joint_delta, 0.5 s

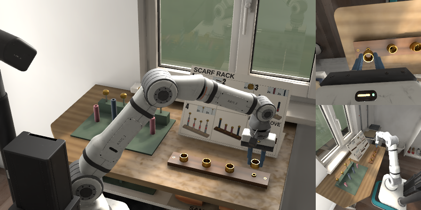R joints 57 34 81 0 65 -56, 394 -505 84, 0 0 -100, 1 100 0, 31. Torso joints 331. Base. Camera -860 -609 1038, 81 31 -51, 35 -94 -1

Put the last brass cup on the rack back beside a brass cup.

R499519519500461500469 B500500500
